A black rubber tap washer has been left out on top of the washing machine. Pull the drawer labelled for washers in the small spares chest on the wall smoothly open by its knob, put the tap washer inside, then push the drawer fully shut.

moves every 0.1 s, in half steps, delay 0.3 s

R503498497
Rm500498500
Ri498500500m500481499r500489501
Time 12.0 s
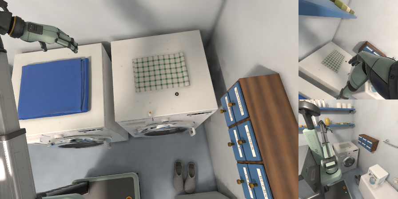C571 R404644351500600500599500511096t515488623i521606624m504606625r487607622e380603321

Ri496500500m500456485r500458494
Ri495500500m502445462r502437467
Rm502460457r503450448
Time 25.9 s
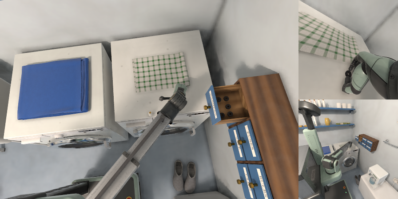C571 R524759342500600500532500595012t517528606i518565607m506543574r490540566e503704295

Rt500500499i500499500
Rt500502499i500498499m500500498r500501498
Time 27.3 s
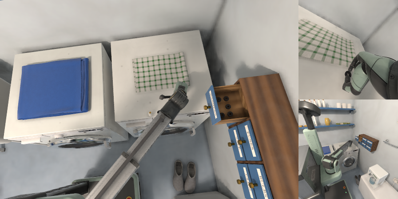C571 R524746340501600500529500596008t518530607i518562608m506544565r490542558e504693293

R504352436499484496500
R502356428499486496500
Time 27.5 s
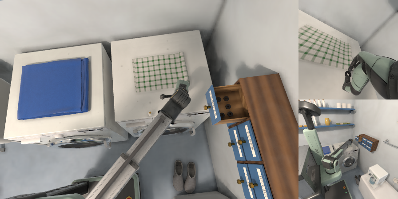C571 R524738338502600500527500596008t518530607i518562608m506545565r490542557e504688292

R500358424499484496500
R498358423499486496500
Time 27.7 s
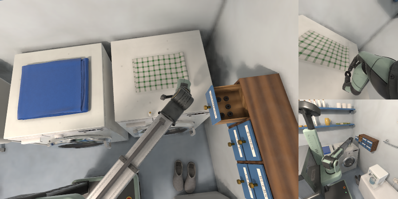C571 R525723333503600500522500598008t518530607i518562608m506545565r490542557e505673286

R499358420499484496500
R499360420499484496500
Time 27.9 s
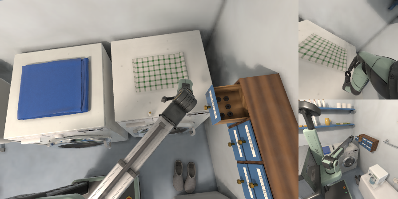C571 R525712327505600500518500598008t518530607i518562608m506545565r490542557e505663281

R499360420499484496500
R503360419499486496500
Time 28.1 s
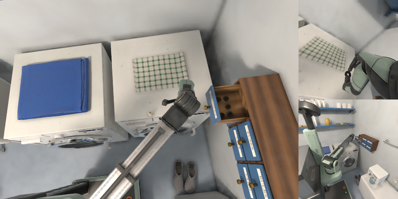C571 R525702321506600499514500599008t518530607i518562608m506545565r490542557e505654275

R508358422499486496500
R524362425501484496500
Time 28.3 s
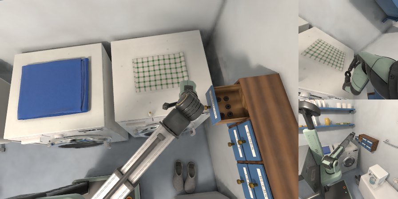C571 R525694317507600500511500599008t518530607i518562608m506545565r490542557e505649272

R545370432501484496500
R575392448501484496500
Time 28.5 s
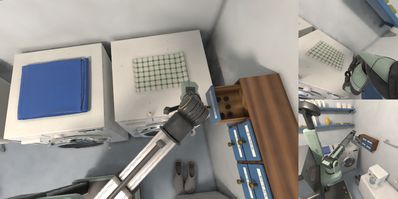C571 R525680309508600500506500600008t518530607i518562608m506545565r490542557e505636264

R606420465499486496500
R631452482499486496500
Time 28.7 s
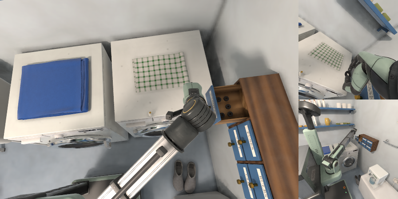C571 R527670304510600500502499600008t518530607i518562608m506544565r490542557e508627260

R642480495499486496500
R629498502501486496500
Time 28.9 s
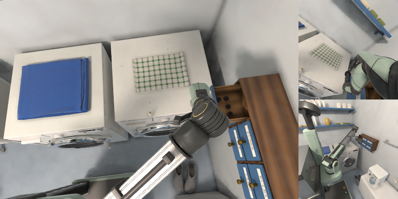C571 R534663301511599501498499600008t518530607i518562608m506545565r490542557e515620257

R602506504501490496500
R566506503
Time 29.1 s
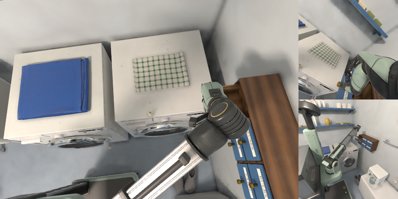C571 R542660300512599501495500600008t518530607i518562608m506544565r490542557e520618257

R536504501
R516502499499498498500
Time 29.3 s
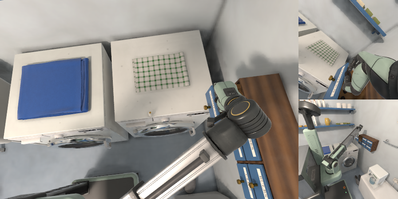C571 R552660301513599501491500600008t518530607i518562608m506545565r490542557e531617258

hold
R501498497
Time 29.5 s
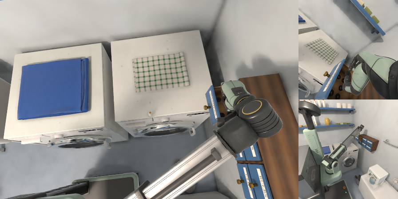C571 R557661301513599502489500599008t518530607i518562608m506545565r490542557e537618259

hold
hold
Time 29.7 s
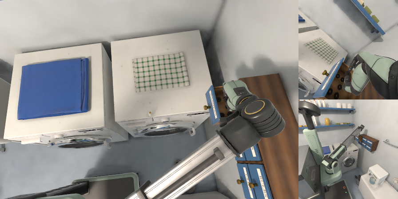C571 R559661301514599501489500599008t518530607i518562608m506545565r490542557e539618259

hold
R504516499
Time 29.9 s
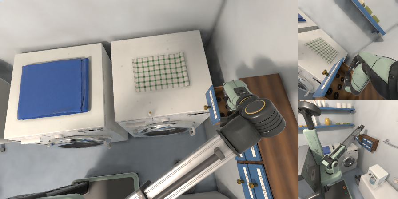C571 R559661301514599501489500599008t518530607i518562608m506545565r490542557e539618259

R506534498
R508560499
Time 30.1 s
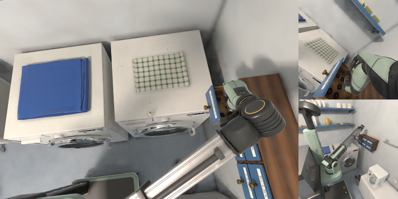C571 R559661301514599501489500599008t518530607i518562608m506545565r490542557e539618259

R510574499
R510582499
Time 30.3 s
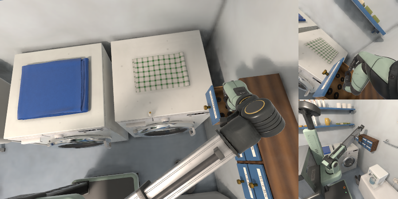C571 R559663301514599501489500599008t518530607i518562608m506545565r490542557e539620260

R510584499
R510576499
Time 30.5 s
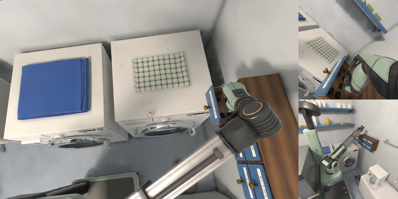C571 R559668301514599501488500599008t518530607i518562608m506545565r490542557e540624260

R508568497
R506554498
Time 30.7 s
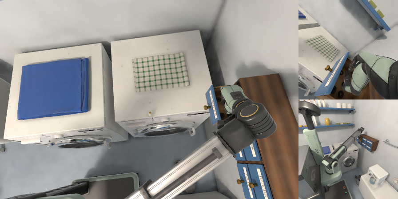C571 R560675301514599501489500599008t518530607i518562608m506545565r490542557e540630260

R506544498
R506536498
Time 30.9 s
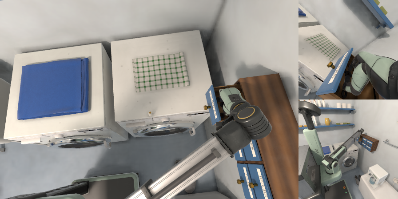C571 R561680302514599501489500599008t518530607i518562608m506545565r490542557e540633260

R504528499
R503520497
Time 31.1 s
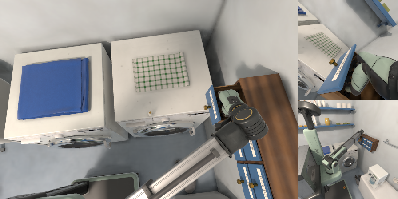C571 R561685302514599501489500599008t518530607i518562608m506545565r490542557e541639260

R501510497
hold
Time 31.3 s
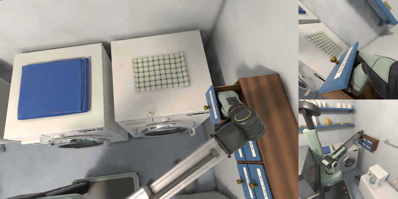C571 R562687302514599501489500599008t518530607i518562608m506544565r490542557e541640260

hold
hold
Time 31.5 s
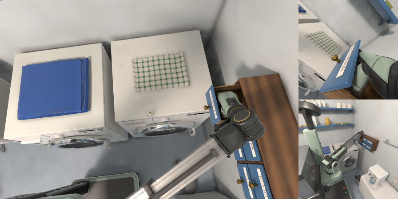C571 R562689302514599501489500599008t518530607i518562608m506545565r490542557e541642260

R499498498501500502500t499501499i500498499
Rt499500500i500499500
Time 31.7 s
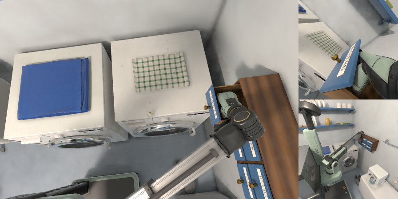C571 R562689302514599501489500599008t518530607i518562608m506545565r490542557e541643260

Rt500499500i500501500
R501498497
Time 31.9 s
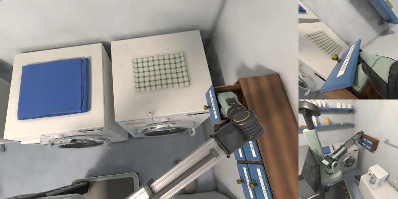C571 R562689302514599501489500599008t518530607i518562608m506545565r490542557e541643260

Rt501498500i500502500
Rt500497500i500504500m500499502r500499502
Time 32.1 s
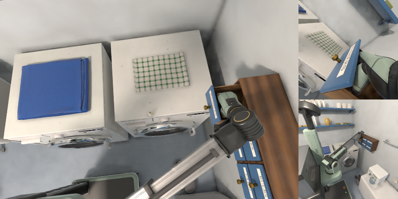C571 R562689302514599501489500599009t517530607i518562608m506545565r490542557e542643260

Rt499497500i499504500m500499505r500499505
Rm500499507r500498506
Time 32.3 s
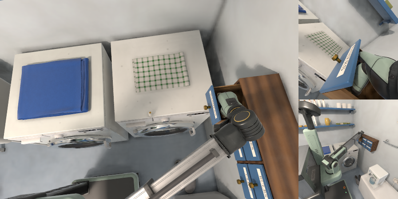C571 R562689302513599502489500599010t518529607i518563608m506544565r490542557e542643260

Rm500500506r500499505
Rm500500504r500499504
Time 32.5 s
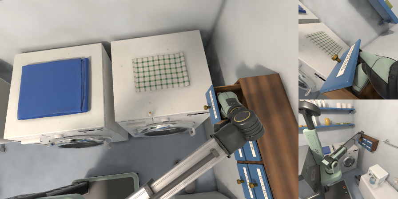C571 R562689302513599501489500599013t518527607i518566608m506544567r490541560e542643260

R499488498r500500502
R497472497m500500502
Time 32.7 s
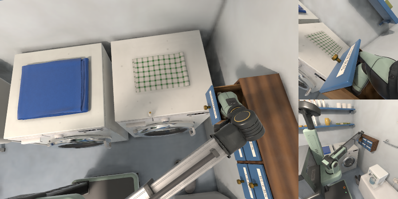C571 R562689302513599501489500599014t517526607i517567608m506543571r490540564e542643260

R495448497
R491424497
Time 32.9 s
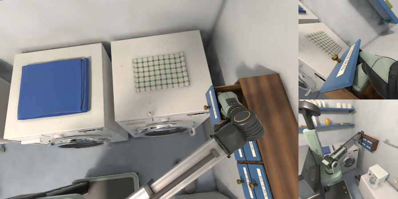C571 R562689302513599501489500599015t517526607i517568608m506543573r490540565e542643260

R489404497
R488390496
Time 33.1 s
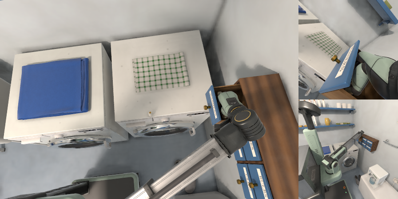C571 R561686302513599501489500599015t517526607i517568608m506543574r490540566e541640259

R488394496
R491406497
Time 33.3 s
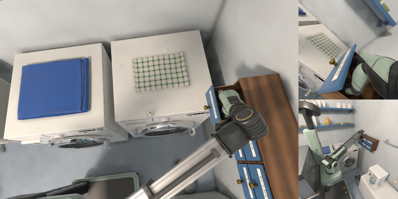C571 R561680302514599502489500599015t517526607i517568608m506543574r490540566e541634260

R492432496
hold
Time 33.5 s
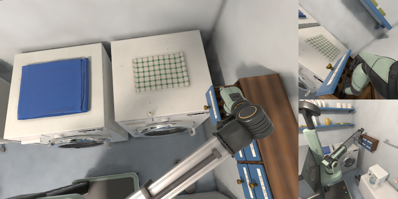C571 R560673301514599502489500599015t517526607i517568608m506543574r490540566e540631260

hold
R499492498
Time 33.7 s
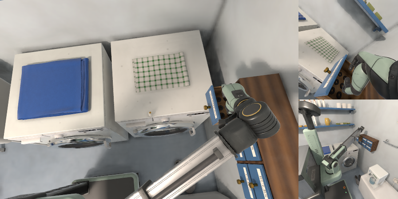C571 R559665301514599502489500599015t517526607i517568608m506543574r490540566e539621259

hold
hold
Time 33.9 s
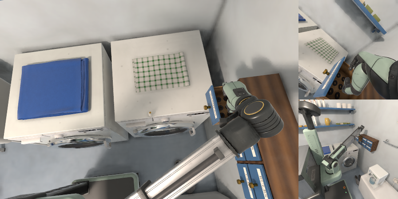C571 R559663301513599501489500599015t517526607i517568608m506543574r490540566e539620259

hold
R477494495501500491500t501504500i501496500
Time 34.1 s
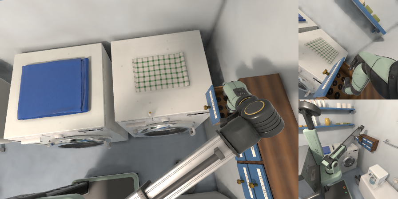C571 R559663301513599501489500599015t517526607i517568608m506543574r490540566e539620259

R451490491503500482500t501507500i501493500
R411492485505500469500t501510500i501493500
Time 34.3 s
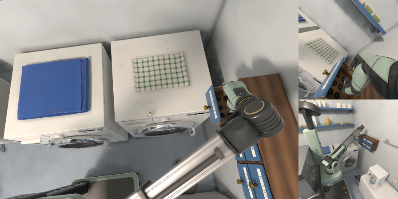C571 R559663301513599501489500599015t517526607i517568608m506543574r490540566e539619259

R382502482506500460500t500508500i500495500
R374530482506500454500t500502500i500499500
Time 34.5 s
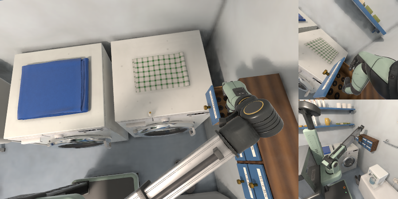C571 R558663301515599502489500599012t517528607i518565608m506543574r490540566e539619259

R386560485505500452500t500496499i501497499m500500499r500500499
R421592490505500452500i500498500m500501500r500500501
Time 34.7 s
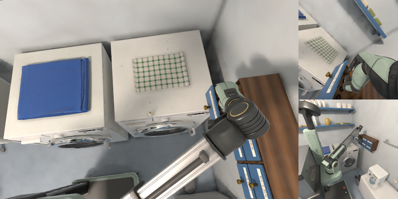C571 R551662300523597503489500599003t518534607i518561608m506543574r490540566e531619258

R463610495505500452500t499500500i500497500r500500501
R506604500505500456500t500503500
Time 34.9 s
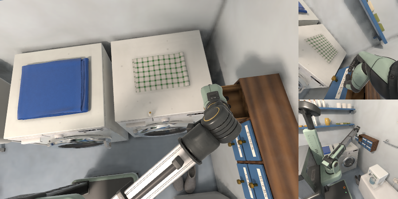C571 R541664299535594504489500599001t518536607i518560608m506543574r490540566e516622255

R535586503504500461500t500504500
R550554505504500473500t500500499i500498499
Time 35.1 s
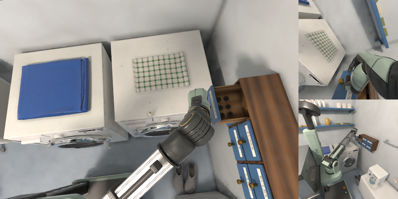C571 R535673299549587506489500599004t518533606i518558608m506544574r490540566e499634252

R552528504t501502498i501496498m500500497r500500497
R554510503t500501500i500500501m500499500r500500499
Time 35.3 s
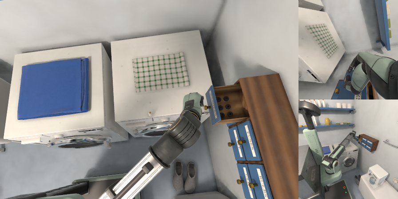C571 R537681299558581507489500599000t518535606i518557608m506544574r490540566e496643252

R556502503t500501500i500499500
R564500504499500498500t500502500i500498499m500500498r500500499
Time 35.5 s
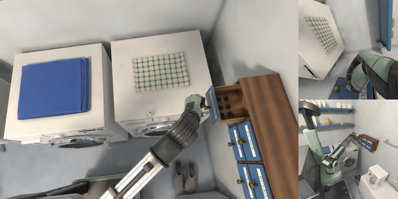C571 R541684300563577508489500599000t518536605i519556607m506544573r490540566e498647252

R571500506t500501501i500502501m500500501r500500501
R580498505
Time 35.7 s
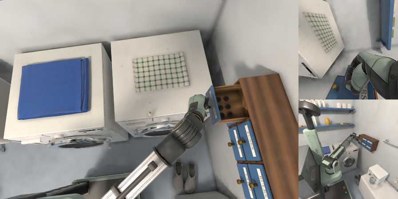C571 R544684300564577508489499599000t518537605i519555607m506543573r490540565e499648252

R580498505
R573498505t499499501i499501500
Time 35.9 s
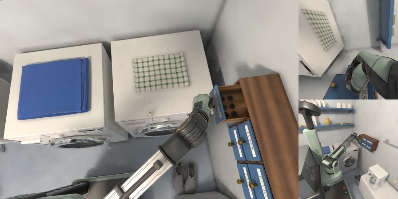C571 R550684301564577508489500599000t518538605i519554607m507543572r490540564e506648253

R565498506i499501500
R554498503
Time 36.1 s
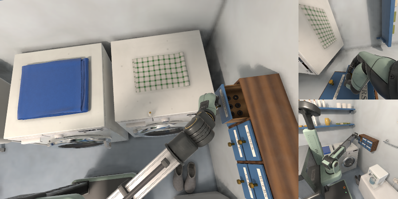C571 R555684301564576507489500599000t518538606i519556608m506543574r490540566e508648254

R543498503
R532498502
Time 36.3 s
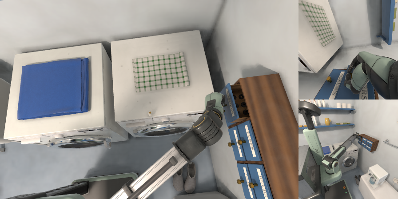C571 R560684302564576507489500599000t518538606i518557608m506543575r490540566e514647255

R525498500
R519498500
